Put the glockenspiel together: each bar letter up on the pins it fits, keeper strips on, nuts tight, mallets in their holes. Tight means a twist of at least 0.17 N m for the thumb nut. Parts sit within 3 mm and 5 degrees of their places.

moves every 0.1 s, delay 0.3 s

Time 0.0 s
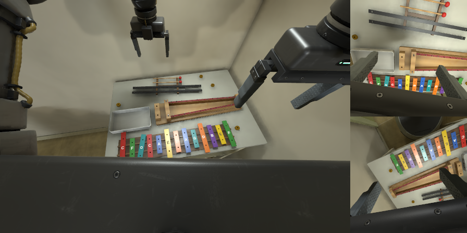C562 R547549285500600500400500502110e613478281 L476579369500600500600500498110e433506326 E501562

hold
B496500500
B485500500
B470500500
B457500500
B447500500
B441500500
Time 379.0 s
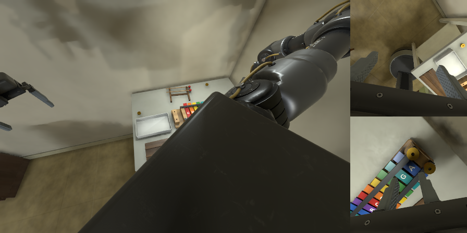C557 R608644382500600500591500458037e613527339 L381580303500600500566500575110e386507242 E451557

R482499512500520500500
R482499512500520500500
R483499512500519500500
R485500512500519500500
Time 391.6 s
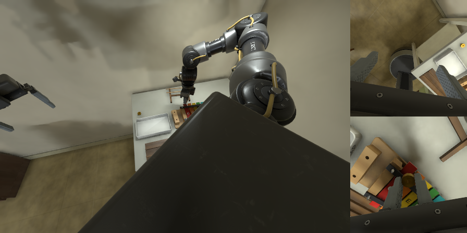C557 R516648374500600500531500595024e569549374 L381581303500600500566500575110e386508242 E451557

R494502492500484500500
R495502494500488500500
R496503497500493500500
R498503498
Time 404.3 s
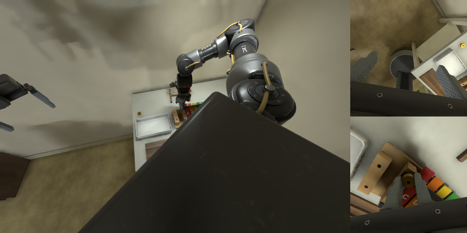C557 R511654369501600500553500585023e563554376 L381581303500600500566500575110e386508242 E451557

R500499500501556499500
R500499501501556499500
R500499501501557500500
R501499501500557500500
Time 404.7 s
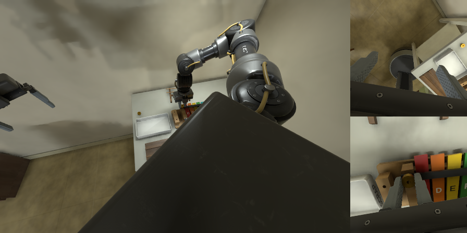C557 R511654369500600499598500519023e563554376 L381581303500600500566500575110e386507242 E451557

R501499501500557500500e500500500
R501499501501556499500e499499501
R501499500501557499500e499501500
R500499500501557500500e500500500
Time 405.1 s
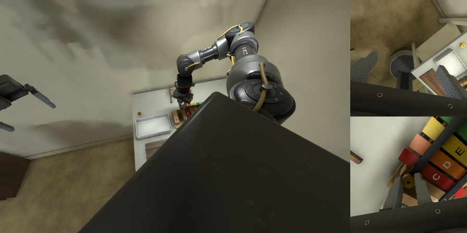C557 R511654369500600500582500442023e564556376 L381581303500600500566500575110e386508242 E451557

R500499500500556500500
R500499500500556500500
R501499500500557500500
R501499500501557500500
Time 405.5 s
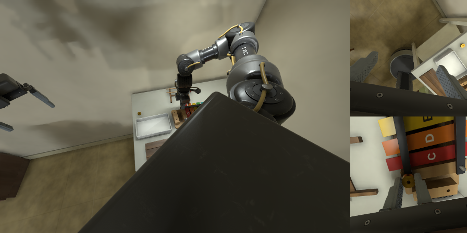C557 R511654369500600500515500401023e564555376 L381581303500600500566500575110e386507242 E451557

R501499500501557499500e499501500
R500499500500553499514e499499501
R500499500500534500508e499499500
R500499500500513500500
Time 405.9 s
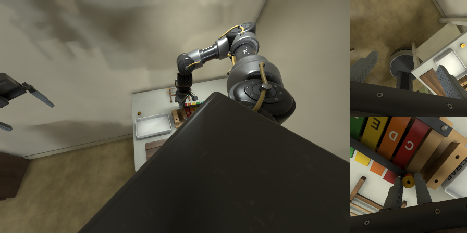C557 R511653369500600500439500421023e564556376 L381580303500600500566500575110e386507242 E451557

hold
R500501499500496500500
R500500499500478500500
R500500500500457500500
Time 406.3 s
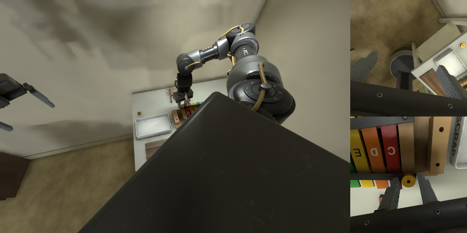C557 R511654369500600500408500460033e564557376 L381581303500600500566500575110e386507242 E451557

R500499500500446500500
R500499500500444500500e499496501
R500500499500443500500e498496501
R500500500500443500500e499497501
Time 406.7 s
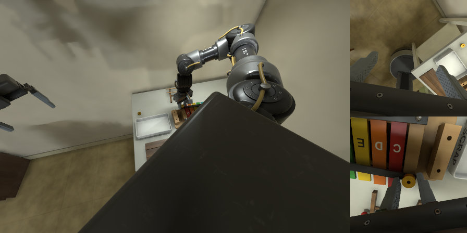C557 R511654369501600500424500435031e564557376 L381581303500600500566500575110e386508242 E451557

R500500500499444500500e499497501
R500499500499444500500
R499499500500443500500
R500500499500444500500
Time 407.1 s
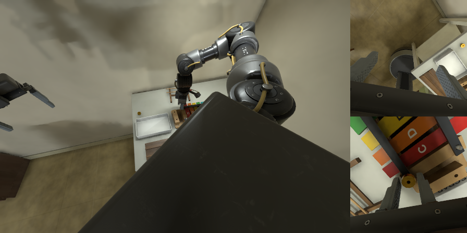C557 R511653369500600500495500400031e564555376 L381580303500600500566500575110e386507242 E451557

R500500499500444500500
R500500500500444500500
R500500500500444500500e498495501
R500500500500444500500
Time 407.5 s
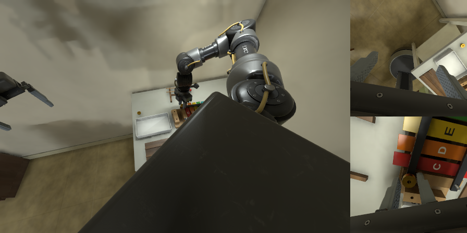C557 R511652369501600500569499428031e563554376 L381579303500600500566500575110e387507242 E451557

R499499500500444500500
R500500499499443500500
R500500499499444500500
R501500500500444500500e499497500
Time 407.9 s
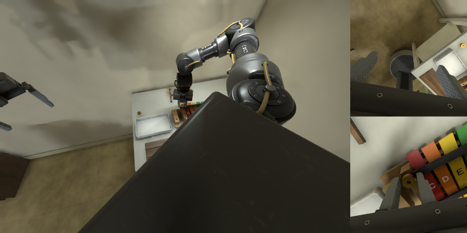C557 R511653369501600500600499499031e563553376 L381580303500600500566500575110e386507242 E451557

R501499500500443500500e499497500
R500499500500443500500e499496501
R500500500499444500500e500499500
R500500500499444500500e500499500
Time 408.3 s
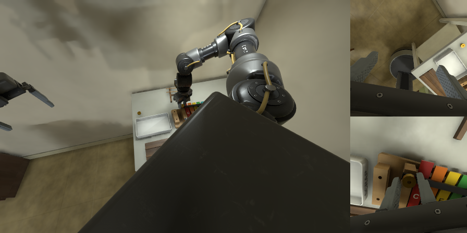C557 R511653369501600500570500572031e562553376 L381580303500600500566500575110e386507242 E451557

R500500500499443500500e499498500
R500501500500443501500e499498500
R500499500500443501500e499497500
R500500500500443500500e499497501
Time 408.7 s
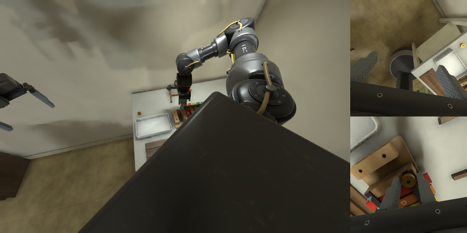C557 R511654369501600500497500600031e562553376 L381581303500600500566500575110e386507242 E451557

R500499500500444500500
R500499499499447500500
R500500499499467500500
R500501500500487500500
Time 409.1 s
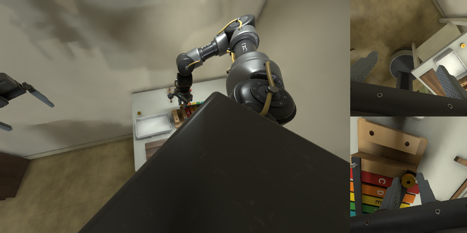C557 R511652369501600500425500566031e562550377 L381580303500600500566500575110e387507242 E451557

hold
hold
hold
R500500500500500500495
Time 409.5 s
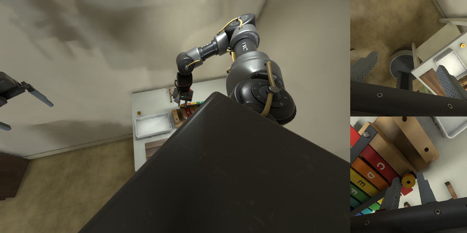C557 R511652369500600500402500522031e562550377 L381579303500600500566500575110e387507242 E451557

hold
R500500500500500500495
R500500500500500500495
hold
hold
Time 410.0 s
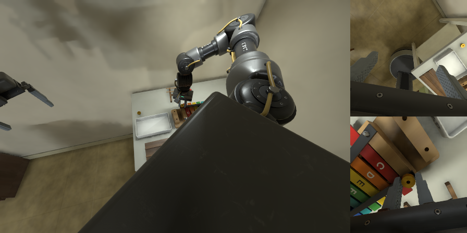C557 R511652369500600500402500522026e562550377 L381579303500600500566500575110e387507242 E451557

R500499499500500500495
hold
R500499499500512500495
R500499499500533500500
R500500500500550500504e499500500
